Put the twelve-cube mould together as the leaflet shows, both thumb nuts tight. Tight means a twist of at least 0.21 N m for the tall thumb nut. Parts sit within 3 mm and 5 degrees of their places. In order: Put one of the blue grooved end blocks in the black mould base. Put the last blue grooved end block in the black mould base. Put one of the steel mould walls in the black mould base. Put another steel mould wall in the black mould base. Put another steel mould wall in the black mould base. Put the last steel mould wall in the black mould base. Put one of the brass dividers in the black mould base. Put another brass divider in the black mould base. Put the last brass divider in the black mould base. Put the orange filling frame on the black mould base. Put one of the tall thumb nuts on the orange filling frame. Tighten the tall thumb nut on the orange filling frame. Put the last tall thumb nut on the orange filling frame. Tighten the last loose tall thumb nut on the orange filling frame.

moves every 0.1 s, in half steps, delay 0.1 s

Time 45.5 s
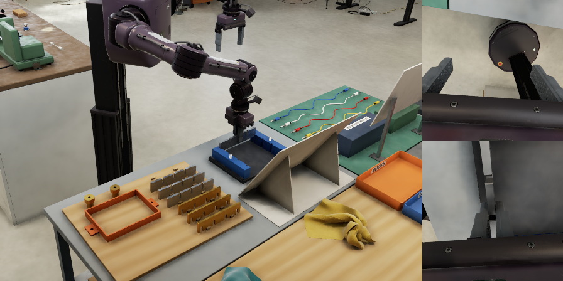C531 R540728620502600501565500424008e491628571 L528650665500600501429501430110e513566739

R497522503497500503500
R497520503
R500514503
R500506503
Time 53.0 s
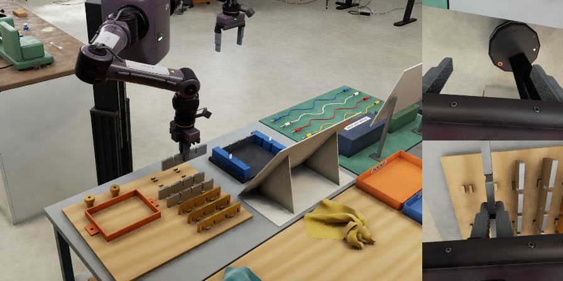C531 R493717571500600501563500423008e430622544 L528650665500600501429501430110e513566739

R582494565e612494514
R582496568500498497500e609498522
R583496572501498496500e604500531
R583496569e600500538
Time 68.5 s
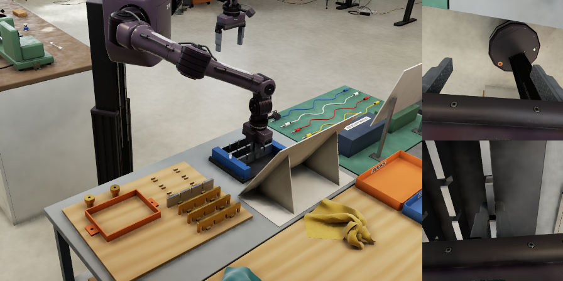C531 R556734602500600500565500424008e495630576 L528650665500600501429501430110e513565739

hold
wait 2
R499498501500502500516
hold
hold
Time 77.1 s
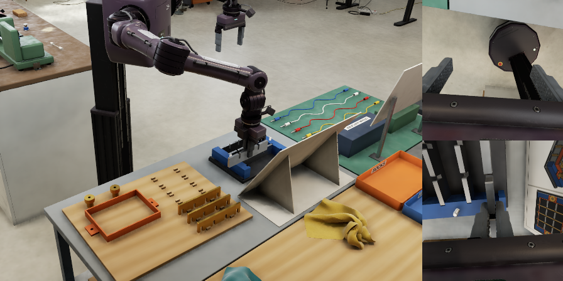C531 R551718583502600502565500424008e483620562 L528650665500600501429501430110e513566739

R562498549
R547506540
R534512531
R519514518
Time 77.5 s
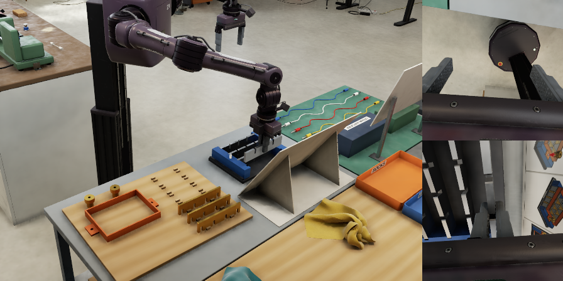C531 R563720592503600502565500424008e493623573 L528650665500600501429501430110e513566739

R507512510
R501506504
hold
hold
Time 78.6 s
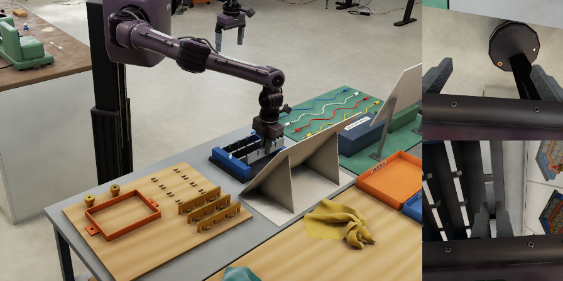C531 R564722593503600502565500424008e494624575 L528650665500600501429501430110e513566739

hold
R499502504501498499500
R499506507
R499506504
R499502501
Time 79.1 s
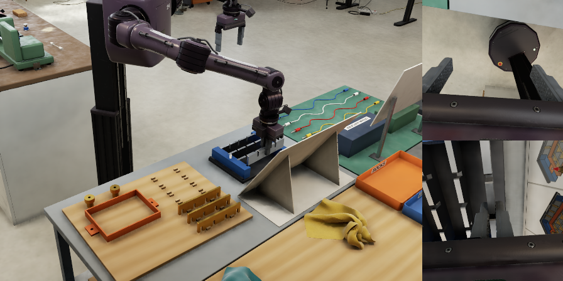C531 R564723593503600503565500424008e494625575 L528650665500600501429501430110e513566739

R494502500
R490500499
R491500497
R496502499
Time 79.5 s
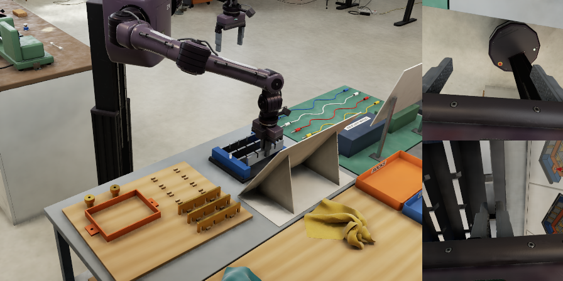C531 R563725593503600503565500424008e494626575 L528650665500600501429501430110e513566739

R496506501
R496510504499500501500
R497516503497500503500
R500520503496500504500
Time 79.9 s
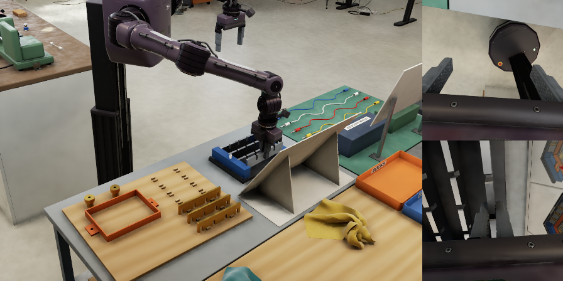C531 R563727593503600503565500424008e495627575 L528650665500600501429501430110e513566739

R497522503
R497520503499500501500
R497516503499500501500
R497510503
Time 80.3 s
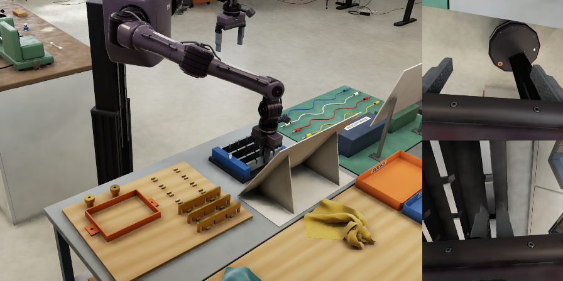C531 R563733593500600501565500424008e497630579 L528650665500600501429501430110e513566739

hold
hold
R497498503
hold
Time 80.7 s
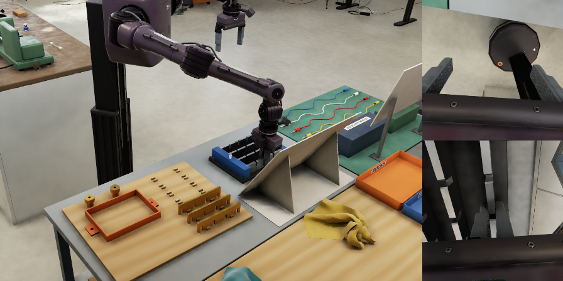C531 R564735593500600500565500424008e498631581 L528650665500600501429501430110e513566739

R497500503500500500516
hold
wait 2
R496500501
hold
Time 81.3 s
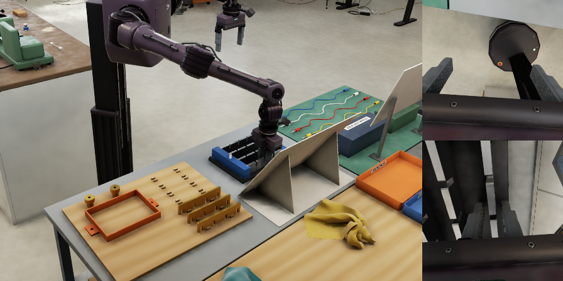C531 R564735593500600500565500424024e498632581 L528650665500600501429501430110e513566739

R497496500
R497484500
R497470500
R496452499
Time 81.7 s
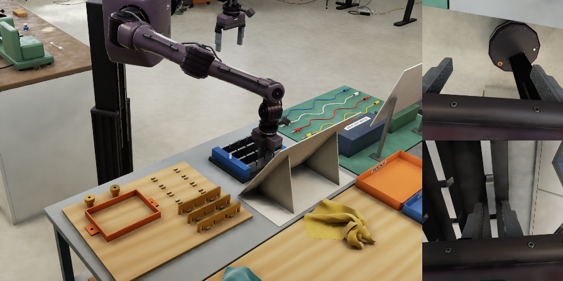C531 R563734593500600500565500424024e498631580 L528650665500600501429501430110e513566739

R494438497
R486436489
R474446478500500500505
R457464461
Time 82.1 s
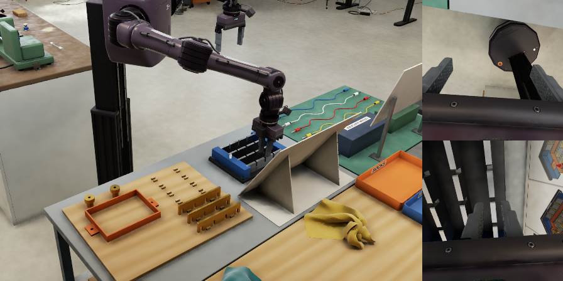C531 R562722592500600500565500424024e495624576 L528650665500600501429501430110e513566739

R444480446500502500500
R433492435
R425498430
R424500429501502501497e436490451
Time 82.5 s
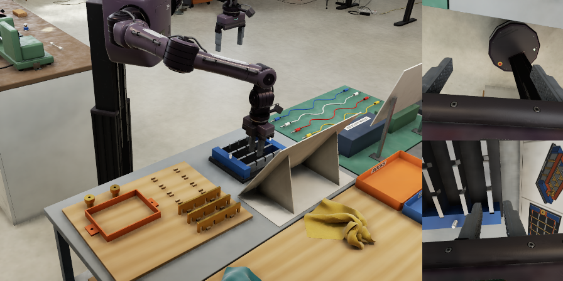C531 R549717579501600500565500424029e480620559 L528650665500600501429501430110e513566739

R427498429
R427498429499502501500
R427500429499502501507
R430500429
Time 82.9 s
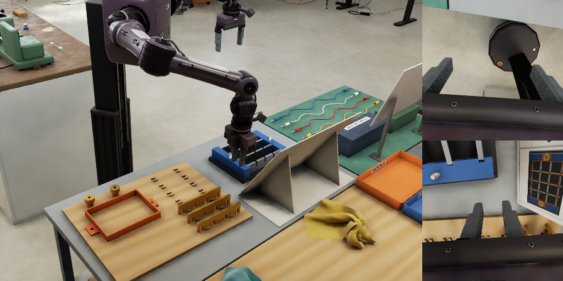C531 R535717564500600500564500423026e467619552 L528650665500600501429501430110e513566739

R428502428
R428500430
R431498433500502500500
R440500441
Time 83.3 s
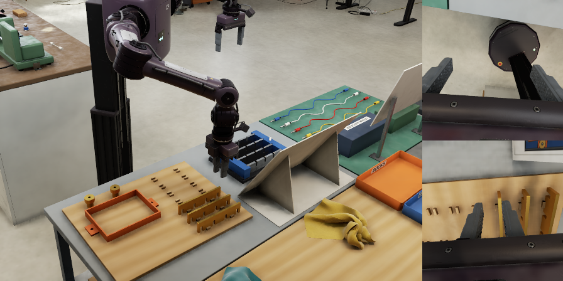C531 R519718548500600500563500423026e451619546 L528650665500600501429501430110e513566739

R447506448
R458512460
R468518472
R480520486
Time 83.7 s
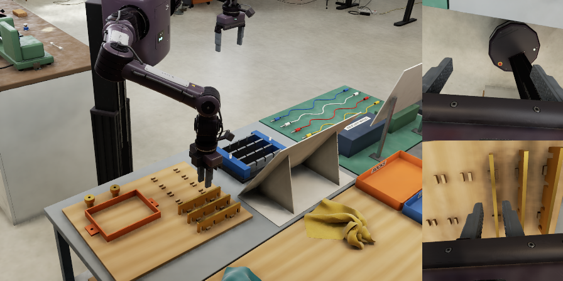C531 R508719536500600501563500422026e440620544 L528650665500600501429501430110e513566739

R491518494
R496508499
hold
hold
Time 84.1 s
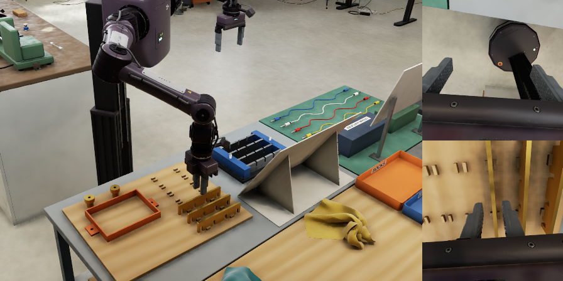C531 R505723534500600501563501422026e439621544 L528650665500600501429501430110e513566739

R500498503
R500500503
R500512503497502500500
R499526501
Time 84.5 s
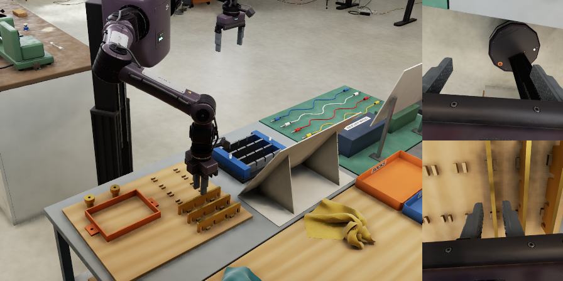C531 R505724534500600500563500422026e439621544 L528650665500600501429501430110e513566739

R499536501
R499542501e525508502
R497536500e525504502
R499524501
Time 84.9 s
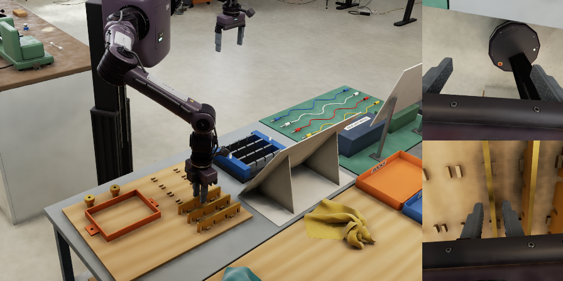C531 R505733534500600500562500422026e443623545 L528650665500600501429501430110e513566739

R497510503
hold
hold
R499498504500500500474
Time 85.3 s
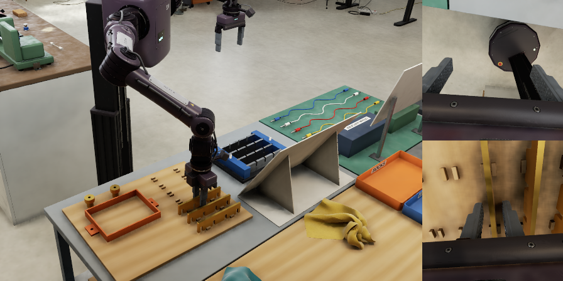C531 R505735534500600499562500422026e444623545 L528650665500600501429501430110e513566739

hold
hold
hold
hold
hold
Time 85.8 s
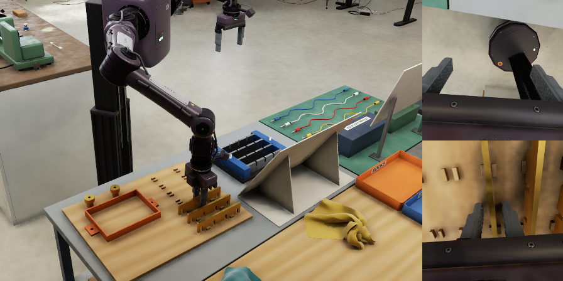C531 R505735534500600500562500422019e444623545 L528650665500600501429501430110e513566739

hold
hold
R499496501
R499486501
R499474501
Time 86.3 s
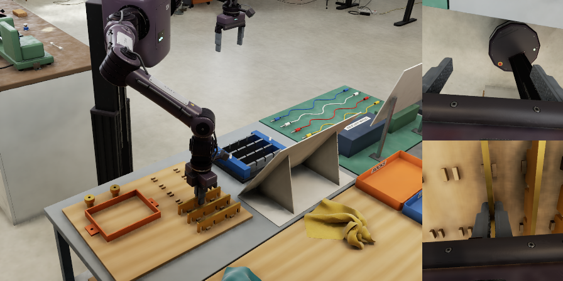C531 R505735534500600500562500422006e444623545 L528650665500600501429501430110e513566739

R497456503
R497444503
R500446503
R500460503
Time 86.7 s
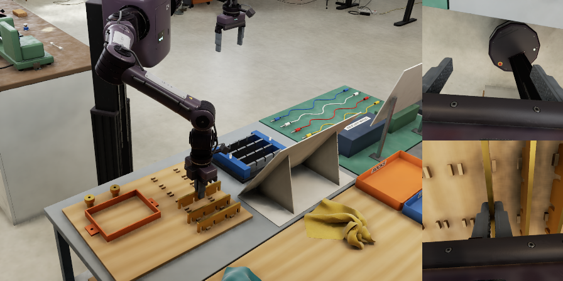C531 R505727534500600500562500422006e440621544 L528650665500600501429501430110e513566739

R499478504
hold
hold
hold
